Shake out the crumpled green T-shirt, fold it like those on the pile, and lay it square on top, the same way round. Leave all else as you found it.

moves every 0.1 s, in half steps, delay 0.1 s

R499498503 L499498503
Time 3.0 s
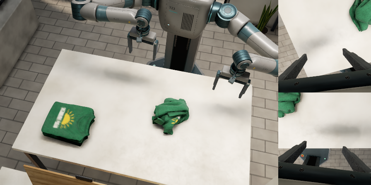C557 R507805513500600500407500538128e430750544 L619819461500600500407500537128e693788480

R489498498
R475496487498500501500
R451496472
R427496456496500500500
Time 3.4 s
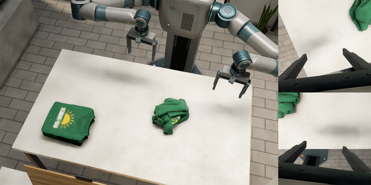C557 R505805512499600500407499538128e429751545 L619819461500600500407500537128e693788480

R409494446496500500500
R400492443494500502500
R402490442
R404492442495500503500
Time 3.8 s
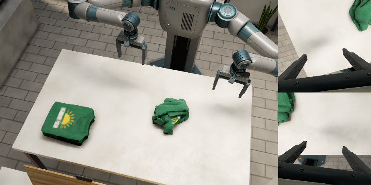C557 R491804503499600498407500538128e424754551 L619819461500600500407500537128e693788480

R408492440495500503500
R409492439493500504500
R408490437
R407490438493500504500
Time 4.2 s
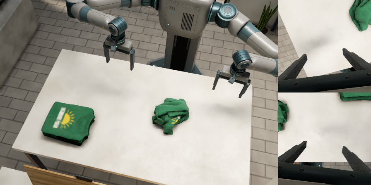C557 R475803493498600496407500538128e421757556 L619819461500600500407500537128e693788480

R408490440e495502508
R408490440493502504500e498500504
R406490441
R405490439492500503500
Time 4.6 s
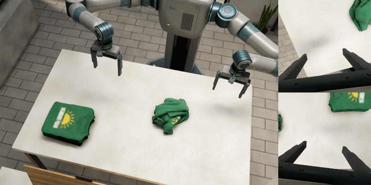C557 R460801483497600493407500538128e420758557 L619819461500600500407500537128e693788480

R405492439
R406490441492500503500
R408490440
R408490440493500504500
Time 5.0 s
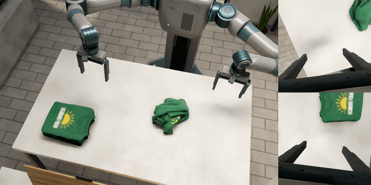C557 R444800473497600491407500538128e420758557 L618819461500600500407500537128e693788480

R405490439493500504500e518492472
R400490440e522486472
R410490448495500503500e524490466
R427492456495500503500e523492469
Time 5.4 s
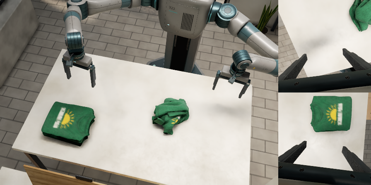C557 R427799463496599489407500538128e422757553 L619819461500600500407500537128e693788480

R453494471e517500475
R476496484e511502484
Re506502491
hold
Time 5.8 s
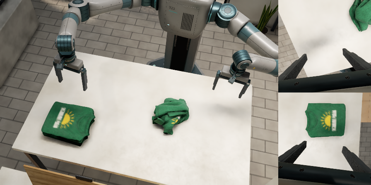C557 R419798458495599487407500538128e425757549 L618819461500600500407500537128e693788480

hold
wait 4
R500496504
hold
hold
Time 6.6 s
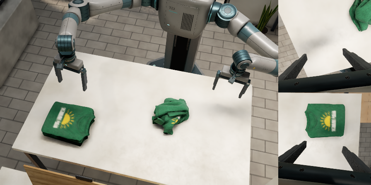C557 R419798458494599487407500538128e425757549 L619819461500600500407500537128e693788480

hold
R504500502
R514504500498494501500
R531508497497486499500
R555512494497476499500
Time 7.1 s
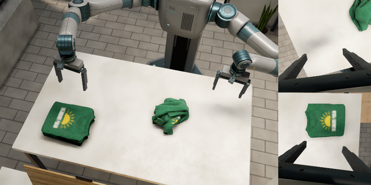C557 R420798458494599487407500537128e425757549 L619819461500600500407500537128e693788480

R573516492496468498500
R588520494496462498500
R594522495496460498500e504514491
R596520494496458498500
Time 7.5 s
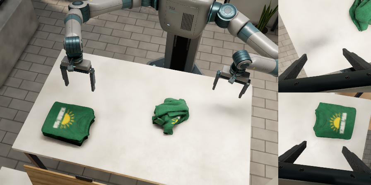C557 R431801456497599484402501522128e424759549 L619819461500600500407500537128e693788480

R593516491496458498500
R592516489496458498500
R591520487495458496500
R594520488495460496500
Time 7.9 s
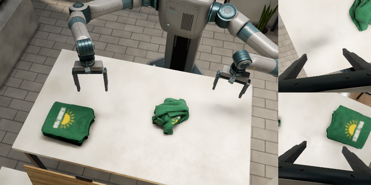C557 R446804454502598482400501498128e425761547 L619819461500600500407500537128e693788480

R595520490496460498500
R596516491496460498500
R595518492496458498500e523512469
R592516492496460498500
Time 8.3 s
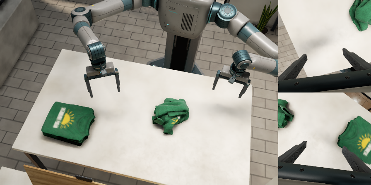C557 R462808452507598481403502474128e428764542 L619819461500600500407500537128e693788480

R596516491494458499500
R596516491495460496500
R596516491495458496500
R593518491496460498500
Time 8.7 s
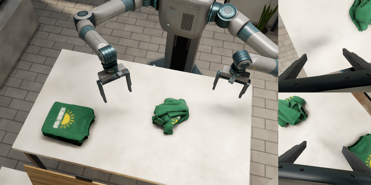C557 R478811450513597481412502452128e432766537 L619819461500600500407500537128e693788480

R593520491494458499500
R593522493494460499500e538514462
R589522496496460498500
R588520497496460498500
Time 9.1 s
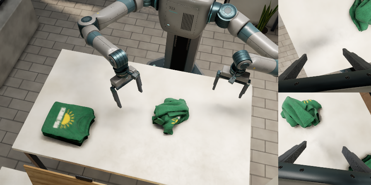C557 R493815447518597482426501432128e438769530 L619819461500600500407500537128e693788480

R587520495495460496500
R590518493495458496500
R589516491496460498500
R578514493496466498500
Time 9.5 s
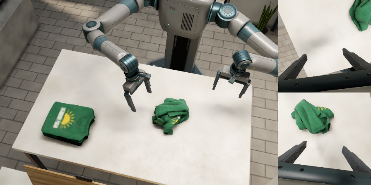C557 R508818446524596485444501417128e445772524 L619819461500600500407500537128e693788480

R562510497497474499500
R538506500497484499500
hold
R504500502
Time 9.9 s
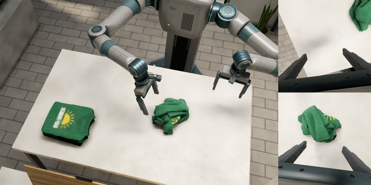C557 R520821444526596488459500409128e451774519 L619819461500600500407500537128e693788480

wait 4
R498498504
hold
hold
hold
R506498501499494503495
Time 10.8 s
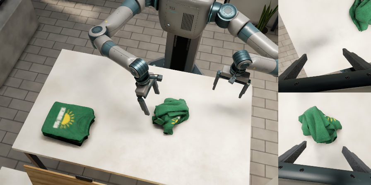C557 R520821444527596488460499408128e452774519 L619819461500600500407500537128e693788480

R514500500502488506484
R525504498502478511500
R531508497503472517490
R534514498505466518500e566482463
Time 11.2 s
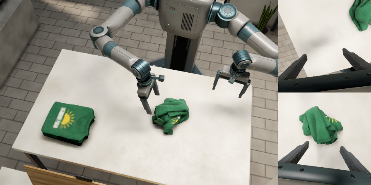C557 R522821444525596490465499406112e455774517 L619819461500600500407500537128e693788480

R533518496503466519490
R529524498503466519500
R527530497503468517500
R524546497503478512500
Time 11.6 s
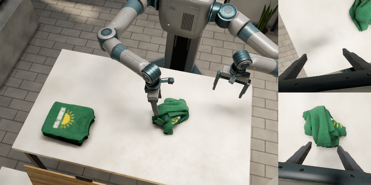C557 R528824443515599496484499401092e465771511 L619819461500600500407500537128e693788480

R523560495
R516562499
R510552501
R506532501
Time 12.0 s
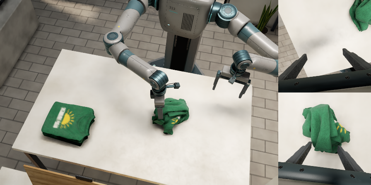C557 R532833442510599500494500400092e471775508 L619819461500600500407500537128e693788480

hold
hold
hold
hold
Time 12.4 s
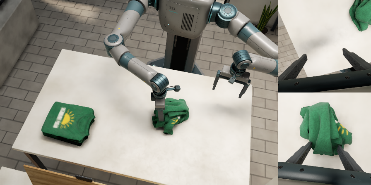C557 R533838442510599499494500400092e471777508 L619819461500600500407500537128e693788480

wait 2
R498498504498500501490
R498498504498500501490
R499498503500500500490
R499498503500500500490
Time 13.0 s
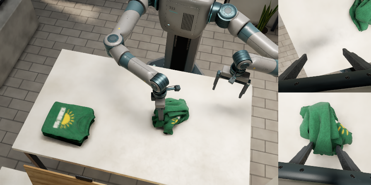C557 R533838442510600499494499400082e471777508 L619819461500600500407500537128e693788480

R499498503500500500490
R499498503500500500490
R498498501500500500490
R498498501500500500490
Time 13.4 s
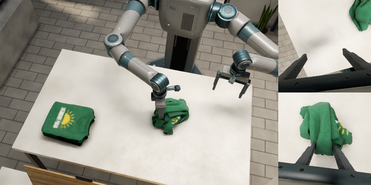C557 R533838442510600499494500400060e471777508 L619819461500600500407500537128e693788480

R499498503500500500490
R499498503500500500490
R499498503499500498490
R499498503499500498490
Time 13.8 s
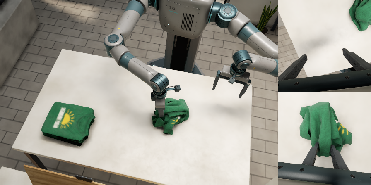C557 R533838442510600499494500400040e472777508 L619819461500600500407500537128e693788480

R499498503500500500490
R499498503500500500490
R499498503500500500490
R499496503500500500490
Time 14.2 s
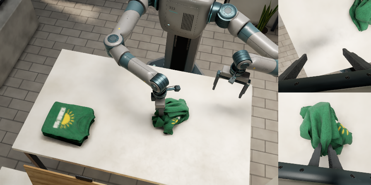C557 R533838442510599499494500400020e471778508 L619819461500600500407500537128e693788480

R498496504500500500490
R499498503500500500494
R499498503500500500495
hold
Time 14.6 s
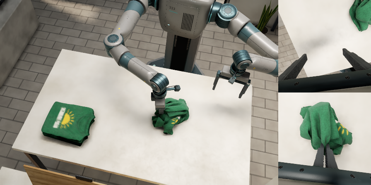C557 R533838442510599499494500400006e471778508 L619819461500600500407500537128e693788480

hold
hold
R498498501498500501490
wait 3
R500482504501504497500
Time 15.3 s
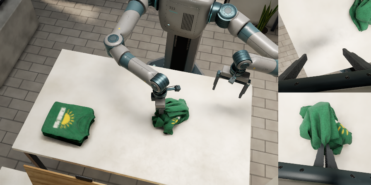C557 R533838442510600499494499400005e471777508 L619819461500600500407500537128e693788480

R502464503500506496500e500480500
R505440504500512496500
R508424505498516494500
R511414507498520494500
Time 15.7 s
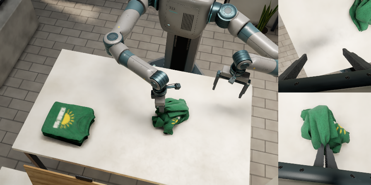C557 R533832442511599498490499401005e471775508 L619819461500600500407500537128e693788480

R510408505498520494500
R510406505500520493500
R509404506500520493500e505448504
R510402508500522493500
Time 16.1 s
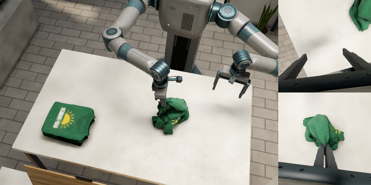C557 R535817442515599496478499402005e471768508 L619819461500600500407500537128e693788480

R510402508498520494500
R508416509498518494500
R507434507498514494500
R503460505
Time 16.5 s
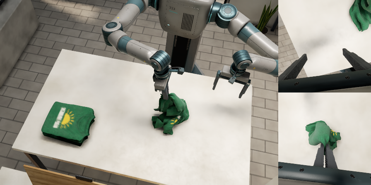C557 R537802443518598493468499405005e471759510 L619819461500600500407500537128e693788480

hold
R499492503
R499496503500502500500
hold
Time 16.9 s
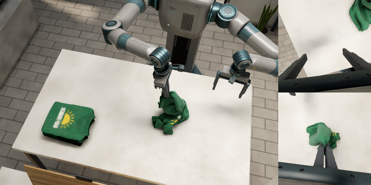C557 R537798443519598493465500406005e471757510 L619819461500600500407500537128e693788480

hold
hold
hold
R499496503
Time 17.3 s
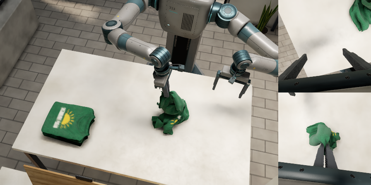C557 R537798443519598493465500406005e471756510 L619819461500600500407500537128e693788479

R499492503e503492498 L499492503e499496498
R499482503e503484498 L499482503e499486498
R499470503e503472498 L499470503e499474498
R498458504e503462498 L498458504e499462498
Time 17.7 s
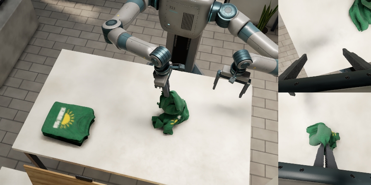C557 R537797443519598493465500406005e471755510 L619817461500600500407500537128e693787480

R498446504e503452498 L498446504e496452498
R498436504e506444498 L499436503e495444496
R499434503e506444498 L499434503e495446496
R499436503e506444498 L499436503e495446496
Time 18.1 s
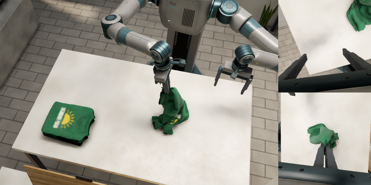C557 R537788443519598493465500406005e471747510 L619809461500600500407500538128e692779479

R499440503e505446497 L498440501e496448498
R499442503e503446498 L498442501e497446499
R499444503e503446498 L499442503e499446498
R499442503e503446498 L499442503e499446498
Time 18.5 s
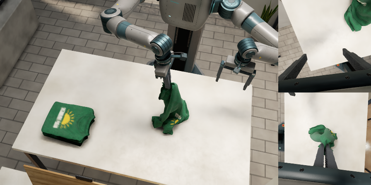C557 R537778443519598493465500406005e471738510 L619799460500600500407500537128e692770479

R498440504e503446498 L499442503e499446498
R498440504e503446498 L499440503e499444498
R498444504e503448498 L498444504e499446498
R499444503e505448497 L498444504e499448498
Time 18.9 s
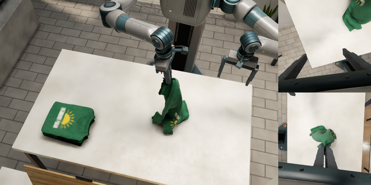C557 R537769443519598493465500406005e471728510 L619789460500600500407500537128e692760479

R499442503e505448497 L498444504e497448499
R499438503e505444497 L499438503e497444499
R499440503e503444498 L499440503e499444498
R499438506e503442498 L499438503e499442498
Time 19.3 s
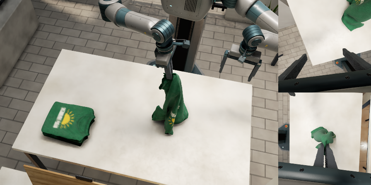C557 R537759443519598493465500406005e471719510 L619780460500600500407500537128e692751479

R499440506e503444498 L499440503e499444498
R498440504e503444498 L499440503e499444498
R499442503e505446497 L498442504e499446498
R499444503e503446498 L498444504e499446498
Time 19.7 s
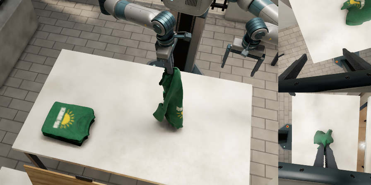C557 R537750443519598493465500406005e471709510 L619770460500600500407500537128e692741479

R499450503e503450498 L498450504e500448500
R498458504e501458497 L499458503e501456502
R498470504e503472498 L499470503e499470503
hold
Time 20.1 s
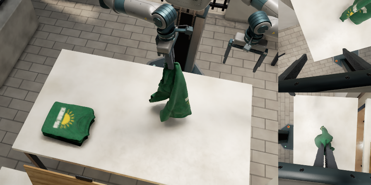C557 R537742443519598493465500406005e471701510 L619763460500600500407500537128e693732479

hold
hold
hold
R501482502499506498500
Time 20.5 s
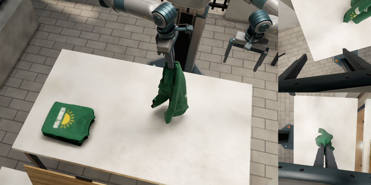C557 R537741443519598493465500406005e471699510 L619762460500600500407500537128e693730480

R502468499498512497500
R503450498497522495500
R504436500496528493500
R506428501496532493500
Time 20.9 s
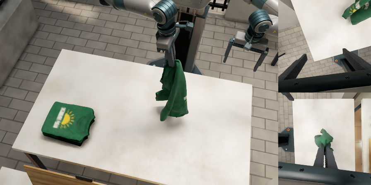C557 R538736442520598490458499409005e471697510 L619761460500600500407500537128e693730480

R506426501496534493500
R506424501495536492500
R506426501495534492500e506456510
R504434500496530493500
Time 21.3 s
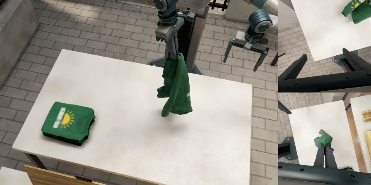C557 R539724442521596484441499419005e471691512 L619761460500600500407500537128e693730480

R503448501497522495500
R501466502498514497500
hold
hold
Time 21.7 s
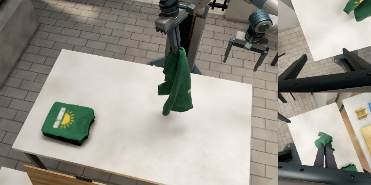C557 R540716441521596479432499427005e472685514 L619761460500600500407500537128e693730480

hold
hold
hold
hold
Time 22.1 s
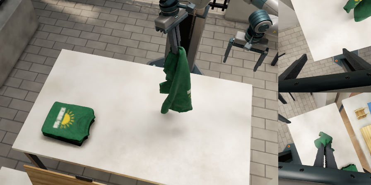C557 R539716441521595479431500427005e472684514 L619761460500600500407500537128e693730480

R499498506
hold
R499498506
hold
hold
